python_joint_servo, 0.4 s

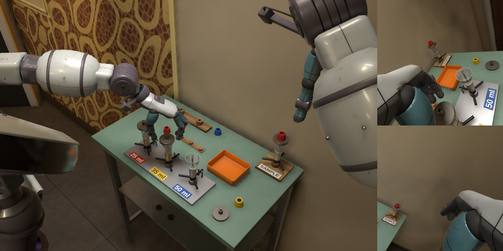R joints 114 36 -47 107 67 -115 55, 678 -143 545, 0 0 -100, 100 0 0, 119, tips 21 -13 152, 30 130 154, 6 130 155. L joints 136 78 -122 118 88 -43 6, 627 342 169, -2 -2 -100, -83 56 0, 64, tips 21 -16 153, 34 -100 155, 9 -100 154. Torso joints 481. Base. Camera 120 -386 934, 50 59 -63, 75 -66 -2
right.servo_j([1.990, 0.637, -0.816, 1.872, 1.163, -2.014, 0.953])
right.gripper.move(0.119)
right.move_thumb(0.021, -0.013, 0.152)
right.move_index(0.030, 0.130, 0.154)
right.move_middle(0.006, 0.130, 0.155)
left.servo_j([2.372, 1.361, -2.123, 2.059, 1.535, -0.749, 0.104])
left.gripper.move(0.064)
left.move_thumb(0.021, -0.016, 0.153)
left.move_index(0.034, -0.100, 0.155)
left.move_middle(0.009, -0.100, 0.154)
torso.move(0.481)
base.move(0.000, 0.000, 0.000)

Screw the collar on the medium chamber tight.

right.servo_j([1.990, 0.637, -0.817, 1.871, 1.162, -2.013, 0.952])
left.servo_j([2.330, 1.342, -2.089, 2.196, 1.009, -0.953, 0.986])
left.move_index(0.034, -0.101, 0.155)
